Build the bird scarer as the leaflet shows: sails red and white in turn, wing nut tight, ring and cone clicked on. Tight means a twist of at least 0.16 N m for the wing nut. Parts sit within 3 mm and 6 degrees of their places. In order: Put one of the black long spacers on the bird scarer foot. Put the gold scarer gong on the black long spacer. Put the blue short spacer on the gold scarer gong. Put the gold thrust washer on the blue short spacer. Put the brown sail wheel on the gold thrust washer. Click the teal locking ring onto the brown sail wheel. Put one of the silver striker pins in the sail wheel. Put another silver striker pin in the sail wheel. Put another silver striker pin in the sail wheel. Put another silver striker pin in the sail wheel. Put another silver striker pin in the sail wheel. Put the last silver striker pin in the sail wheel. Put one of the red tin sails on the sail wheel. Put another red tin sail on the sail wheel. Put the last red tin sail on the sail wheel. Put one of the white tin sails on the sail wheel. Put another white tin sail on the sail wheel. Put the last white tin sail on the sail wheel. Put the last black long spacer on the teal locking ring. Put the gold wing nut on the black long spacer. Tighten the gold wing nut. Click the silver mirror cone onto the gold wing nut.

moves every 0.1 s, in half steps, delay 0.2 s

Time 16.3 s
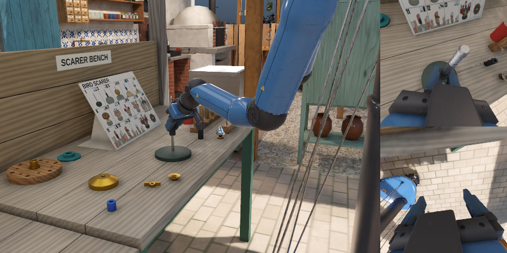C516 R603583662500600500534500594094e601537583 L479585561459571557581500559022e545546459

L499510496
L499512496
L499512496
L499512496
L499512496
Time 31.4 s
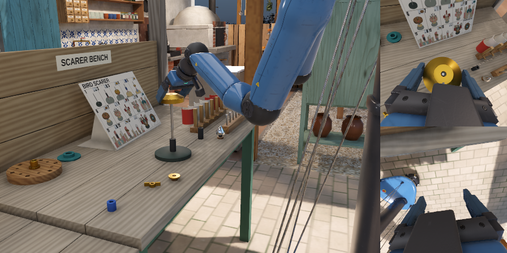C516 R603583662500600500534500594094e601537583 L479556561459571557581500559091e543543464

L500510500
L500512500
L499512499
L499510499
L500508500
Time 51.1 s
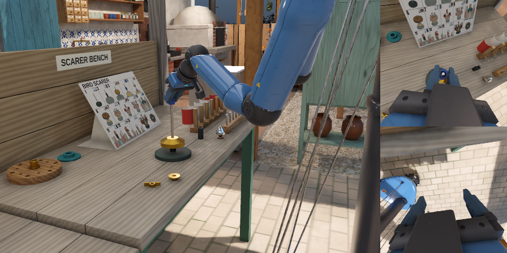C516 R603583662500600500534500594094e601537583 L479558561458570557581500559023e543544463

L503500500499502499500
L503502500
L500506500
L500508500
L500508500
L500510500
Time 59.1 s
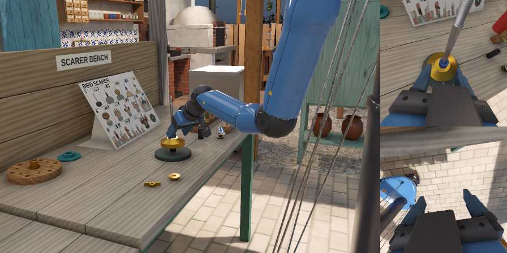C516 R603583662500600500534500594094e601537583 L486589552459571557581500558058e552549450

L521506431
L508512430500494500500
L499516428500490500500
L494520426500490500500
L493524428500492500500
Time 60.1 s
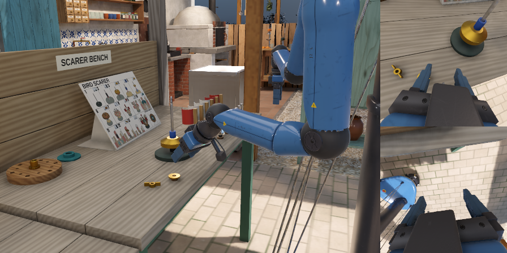C516 R603583662500600500534500594094e601537583 L489598513452571552573500568058e570551423

L493516454499494501500
L496512469499496501500
L497506479
L498502489500498500500
L499500493
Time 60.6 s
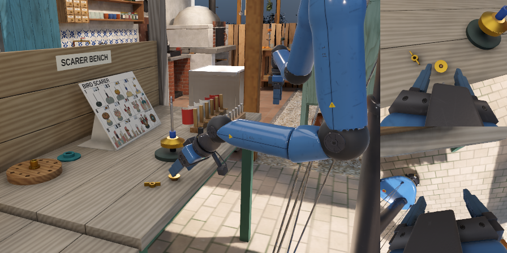C516 R603583662500600500534500594094e601537583 L488602501450571549570500571058e576550419

hold
hold
L500500500
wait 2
L499502501
L497504503
L494506505
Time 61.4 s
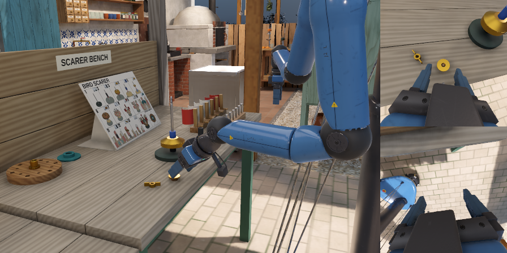C516 R603583662500600500534500594094e601537583 L488603501449571549569500572058e577550419

L493506507
L490508510
L487512509
L487514509
L487512512
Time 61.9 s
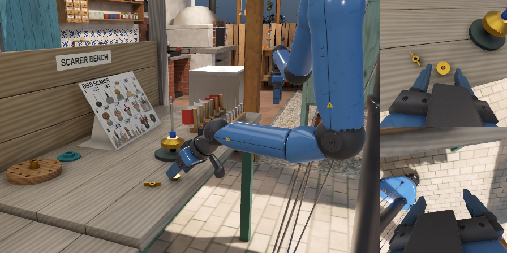C516 R603583662500600500534500594094e601537583 L485605503449571549570500572058e574550422

L490510512
L493508510
L495504507
L498504504
L500502503
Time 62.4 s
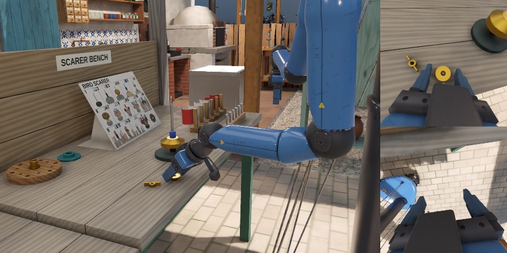C516 R603583662500600500534500594094e601537583 L482608506449571549569500572058e571551424

hold
L500500500
L500500500500500500468
hold
hold
hold
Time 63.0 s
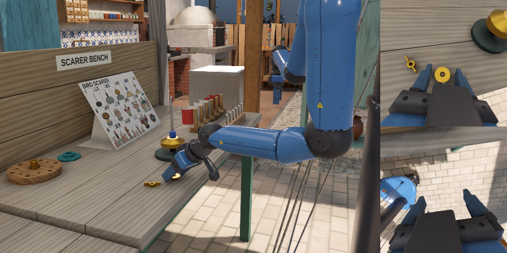C516 R603583662500600500534500594094e601537583 L482608506449571549569500572058e570551425

hold
hold
hold
hold
L500490500
L501476499
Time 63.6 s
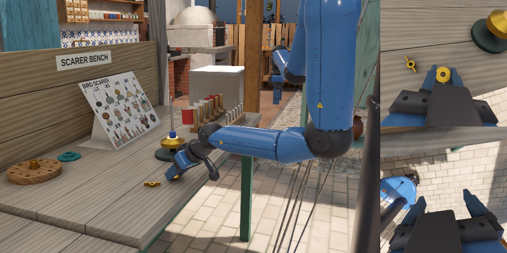C516 R603583662500600500534500594094e601537583 L482608506449571549569500572034e570551425

L499460499
L497446500
L498434507
L499428514
L498426527500502500500
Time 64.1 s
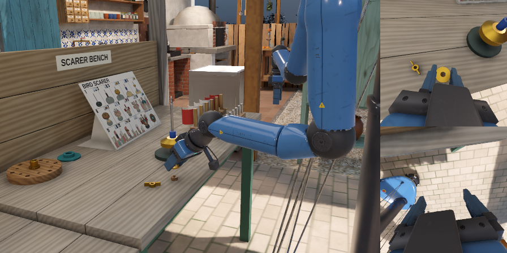C516 R603583662500600500534500594094e601537583 L482596506449571549570500572034e571551424

L499430537500506500500
L498434545500506500500
L498440548500506500500
L501438551
L504436551501504499500
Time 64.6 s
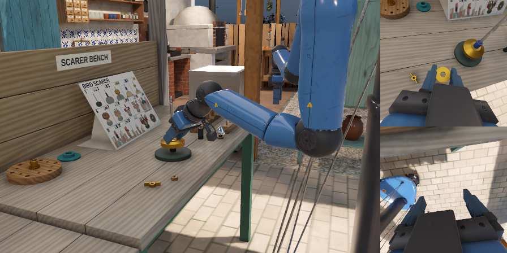C516 R603583662500600500534500594094e601537583 L482577517451571551572500569034e564552430

L502436550500506500500
L500438547501506501500
L500436547500506500500
L501436548500506500500
L499440552500506500500
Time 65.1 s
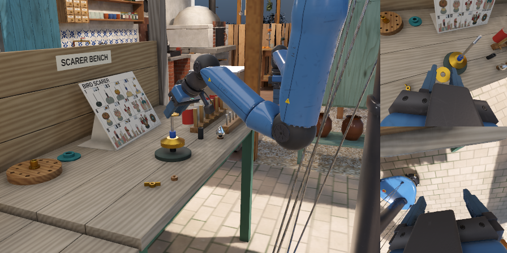C516 R603583662500600500534500594094e601537583 L482559530454571553576500566034e554551442

L498446557500506500500
L497454565500506500500
L497466571501506499500
L494482573501506499500
L493498572500506500500
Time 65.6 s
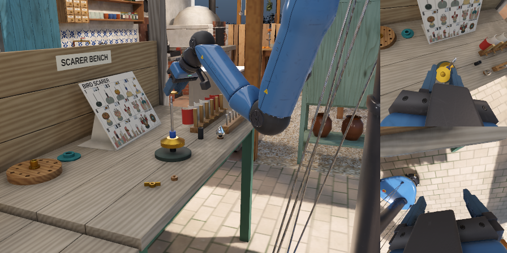C516 R603583662500600500534500594094e601537583 L481546548457571556579500561034e545546458

L494514555501504501500
L494526535501504501500
L497524517
L500514503
L500508497
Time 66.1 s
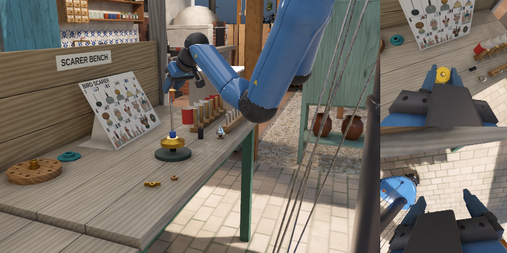C516 R603583662500600500534500594094e601537583 L479550561459571558582500558034e541542466

L500506497
hold
hold
hold
L500502500
L499506501
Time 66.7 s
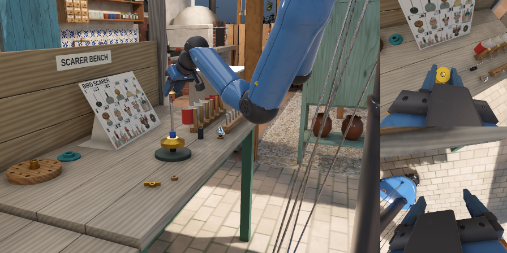C516 R603583662500600500534500594094e601537583 L479551561459571558581500558034e542543465

L500508500
L500510500
L501512499
L500510497
L499510499
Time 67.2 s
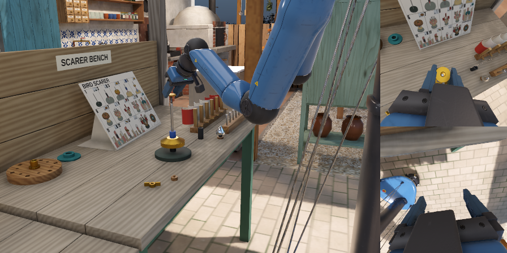C516 R603583662500600500534500594094e601537583 L479553561459571558581500558034e542543465

L500510500
L500510500
L500510500
L500510500
L501510499
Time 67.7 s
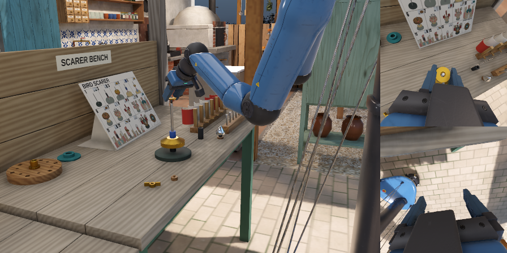C516 R603583662500600500534500594094e601537583 L479556561459571558581500558034e543543464

L501510499
L501510499
L500512500
L500512500
L500510500
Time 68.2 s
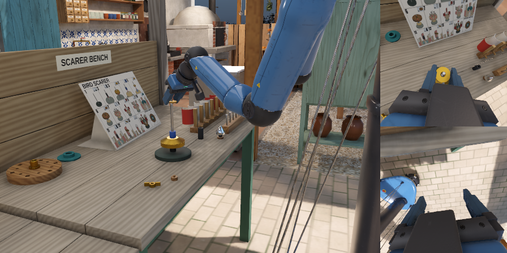C516 R603583662500600500534500594094e601537583 L479560561459571558581500558034e543544463

L500510500
L500510500
L501510499
L501508499
L500508500
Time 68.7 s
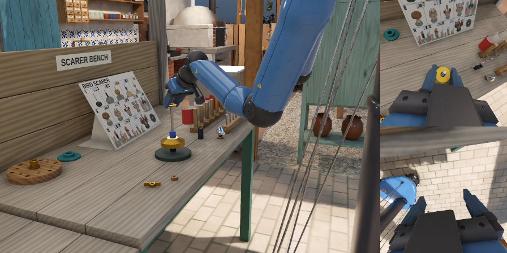C516 R603583662500600500534500594094e601537583 L479563561459571558581500558034e544544462

L500510500
L501512501
L501510501
L501510501
L500510500
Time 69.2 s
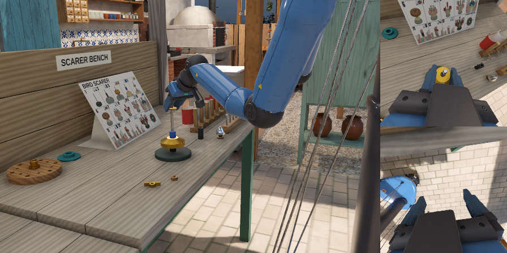C516 R603583662500600500534500594094e601537583 L479566561459571558581500558034e544545462

L501510499
L501512499
L500512500
L500512500
L500510500
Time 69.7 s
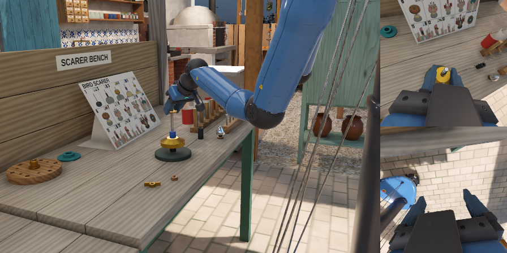C516 R603583662500600500534500594094e601537583 L479569561459571558581500558034e545545461

L500510500
L500510500
L500510500
L500510500
L500510500
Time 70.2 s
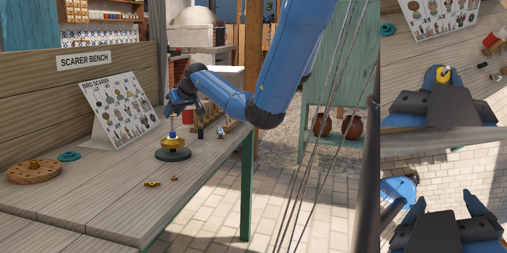C516 R603583662500600500534500594094e601537583 L479572561459571558581500558034e545545460

L500510500
L500510500
L500512500
L500512500
L500510500
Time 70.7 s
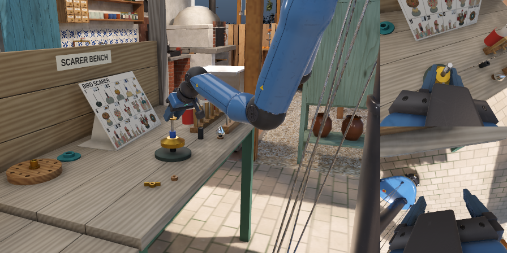C516 R603583662500600500534500594094e601537583 L479575561459571558581500558034e545545460

L500510500
L500510500
L500510500
L500510500
L500510500
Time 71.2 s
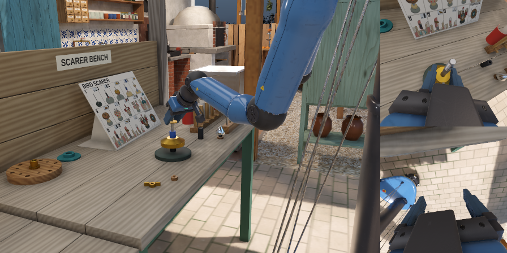C516 R603583662500600500534500594094e601537583 L479578561459571558581500558034e545545460

L500510500
L500512500
L501512501
L501510501
L500510500
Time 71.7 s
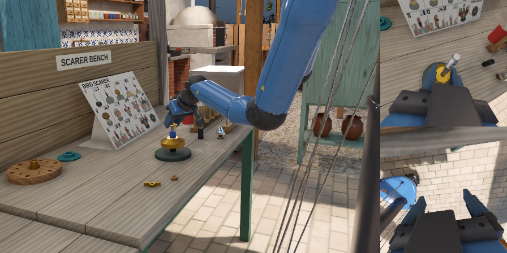C516 R603583662500600500534500594094e601537583 L479582561459571558581500558034e545546459

L500512500
L500510500
L500510500
L499510501
L499508501
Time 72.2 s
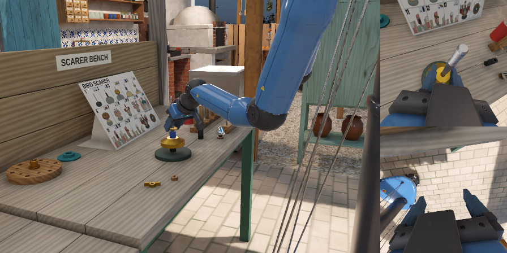C516 R603583662500600500534500594094e601537583 L479585561459571558581500558034e545546459

L499504501
L499504501
L499504501
L500500500
hold
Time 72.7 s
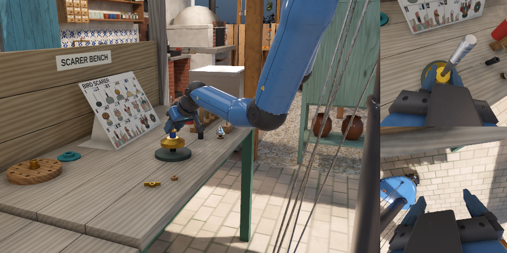C516 R603583661500600500534500594094e601537583 L479586561459570558581500558034e545546459

hold
hold
hold
hold
L499500501500500500518
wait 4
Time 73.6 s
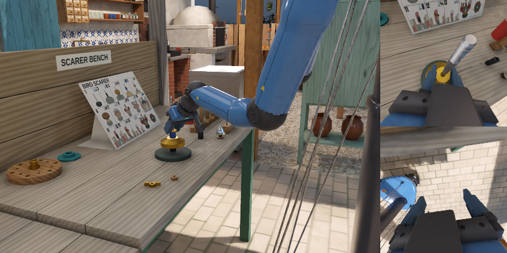C516 R603583662500600500534500594094e601537583 L479586561459571558581500558037e545546459

hold
L502498496500500500504
L509496486
L518496472
L527496459
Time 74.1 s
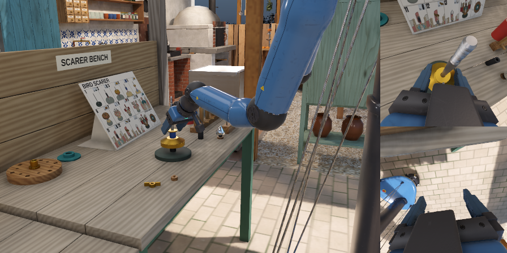C516 R603583662500600500534500594094e601537583 L479586561459571558581500558056e546546458

L532494446
L532492432
L521494423500496500500
L489494426500488500500
L456496432500482500500
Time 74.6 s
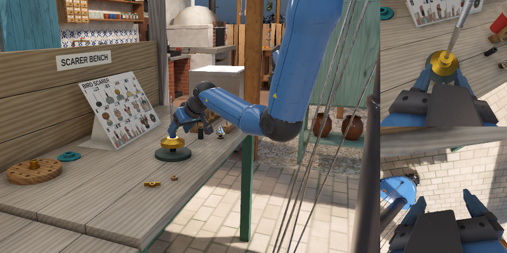C516 R603583662500600500534500594094e601537583 L487585546459571558581500558056e555551443

L436498437500480500500
L427498439500480500500
L427496439500480500500
L427492442500480500500
L424494448499480501500
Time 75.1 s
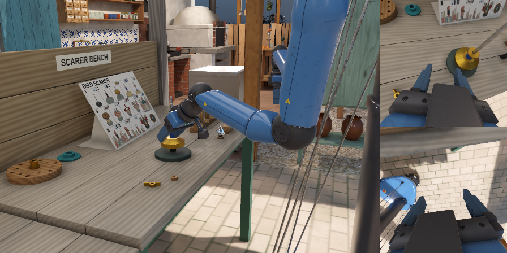C516 R603583662500600500534500594094e601537583 L473584527450571550570499571056e556551439

L421498453499480501500
L420502457500480500500
L418506461500480500500
L419506469500482500500
L420506479499482501500
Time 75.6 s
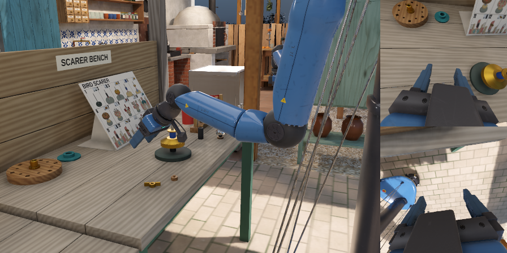C516 R603583662500600500534500594094e601537583 L452583513441571540556499583056e548550442

L416508488499480501500
L411510495500482500500
L407512496500482500500
L411510495500482500500
L427508494500486500500
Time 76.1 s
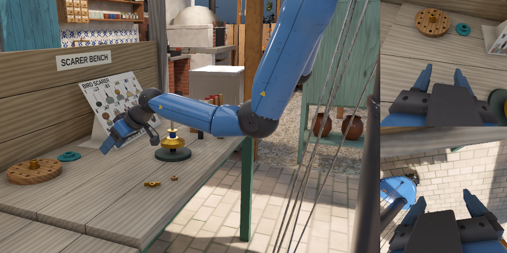C516 R603583662500600500534500594094e601537583 L428586508435571529541500591056e531544451

L446506495500488500500
L465502497500492500500
L479498498500496500500
L490498498
hold
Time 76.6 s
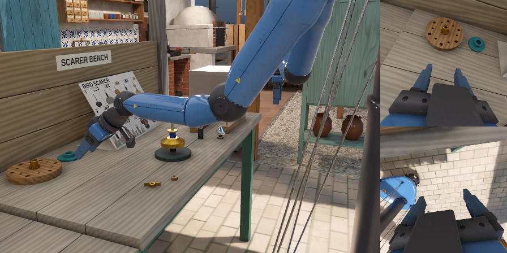C516 R603583662500600500534500594094e601537583 L411588507433571521530500595056e520537456

hold
hold
L501500499
L503500494 B501500499
L505500490500498500500 B503499498
L505500487 B504499497
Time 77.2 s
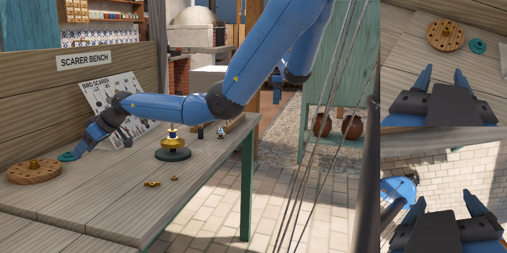C516 R603583662500600500534500594094e601537583 L411588507433571521530500595056e520537456

L506500486 B505499496
L508500482500498500500 B506499495
L509500478 B507498495
L511500473500498500500 B508498494
L513500471500496500500 B510497493
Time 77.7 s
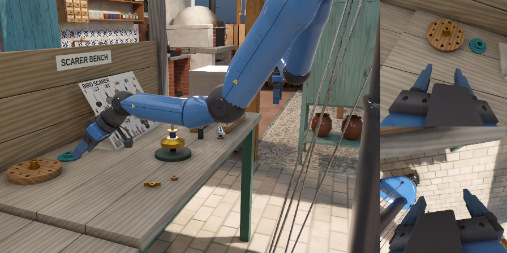C516 R603583663500600500536500593094e600537584 L411588507433571521530500595056e520540456

L513500468500496500500 B511497492
L513500465500496500500 B511497492
L514500463500496500500 B512497491
L517500460500496500500 B513497490
L519500457499496501500 B513497490
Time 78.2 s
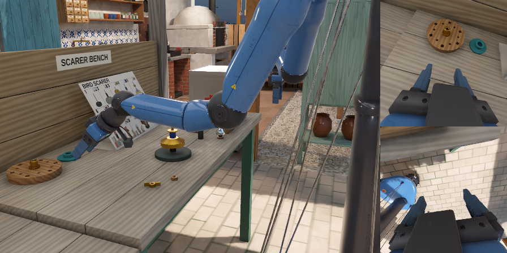C516 R604583667500600500539500592094e598537588 L410588507433571521529499596056e520544456

L519500454499496501500 B514497490
L520500453500496500500 B515496489
L520500453500494500500 B515496488
L521502454 B515496488
L520500451500496500500 B516496488
